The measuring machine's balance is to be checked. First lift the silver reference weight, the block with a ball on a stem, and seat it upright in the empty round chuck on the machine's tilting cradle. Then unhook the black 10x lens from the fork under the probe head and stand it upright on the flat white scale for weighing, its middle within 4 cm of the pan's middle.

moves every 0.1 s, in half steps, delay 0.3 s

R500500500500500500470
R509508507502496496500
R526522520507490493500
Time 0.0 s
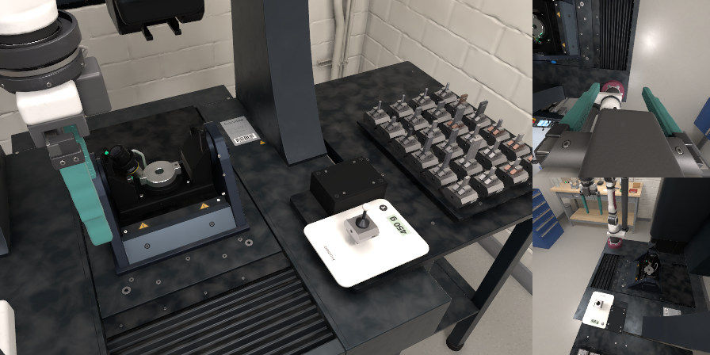C544 R460577328500600500543500410080

R543538534513484487500
R559550543518480481500
R566554548520478478500
R570554552522476476500
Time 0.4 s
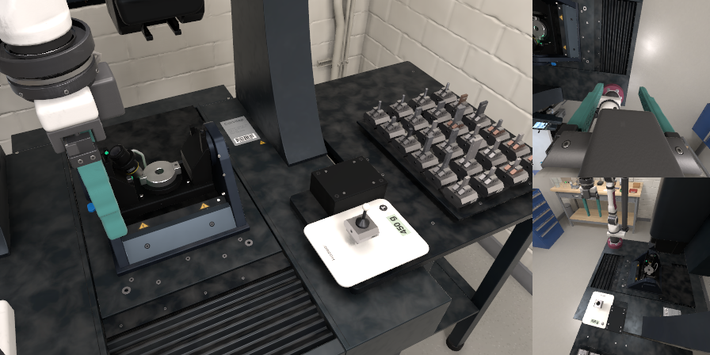C544 R463580331503600503547502412059

R572556554524476476500
R576560555524478476500
R574560554522480474500
R569558556520482474500
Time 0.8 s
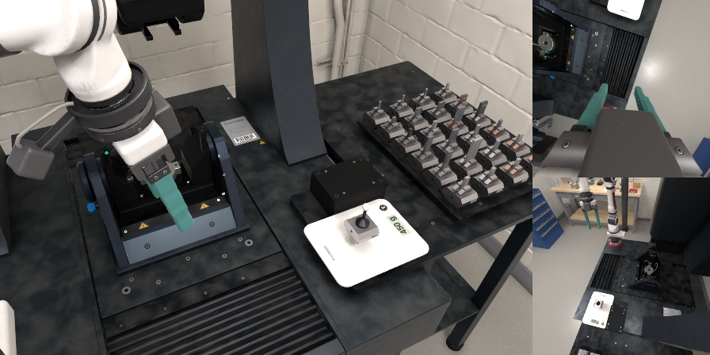C544 R477592341515597519562506422050

R569560560520484476500
R573564564520486478500
R575566565520490478500
R577566561518492479500
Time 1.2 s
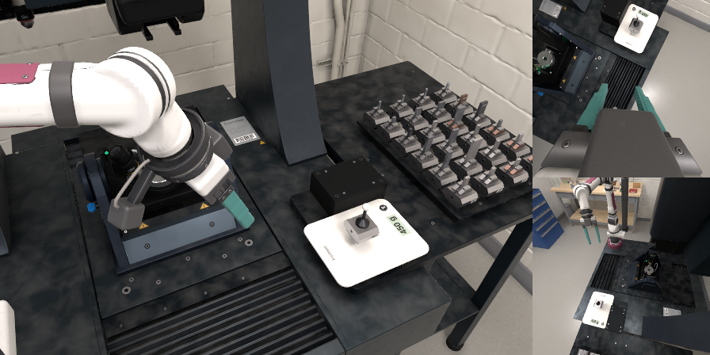C544 R492605353526590536574506433050

R575564557518494479500
R573562556518498479500
R573562558516500481500
R575566561515502483500
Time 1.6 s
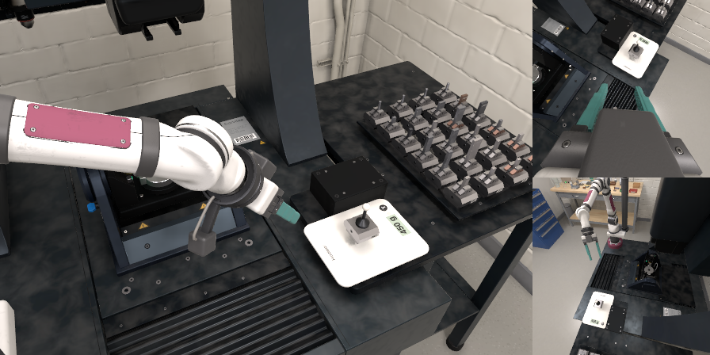C544 R508619367533580549579504439050

R577566559513506483500
R578564553513508483500
R576564547513510485500
R573562542513512487500
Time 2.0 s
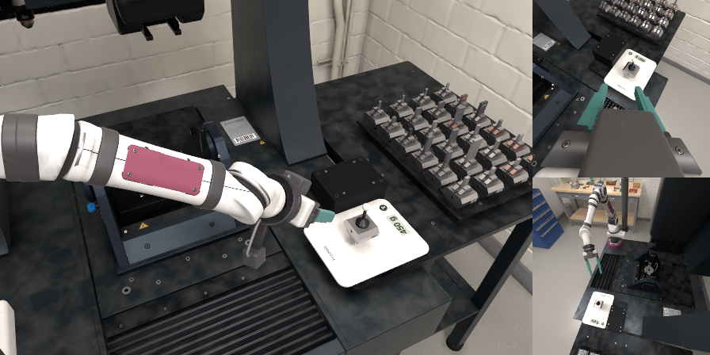C544 R523633379542570558580502440050

R561552537511512489500
R548536530509510493500
R528520520504506494500
R513506509
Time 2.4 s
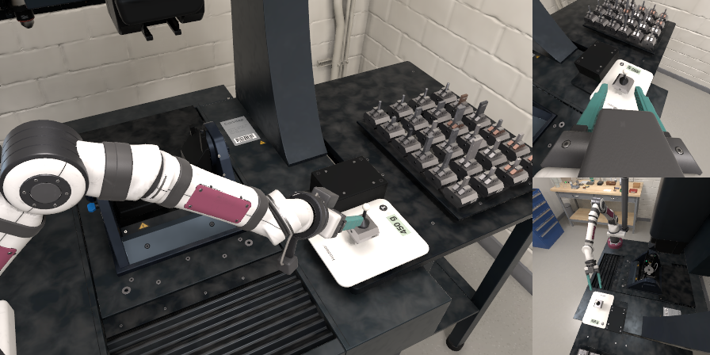C544 R539646389552561560576501434050

hold
hold
R502502502500500500478
R511514511
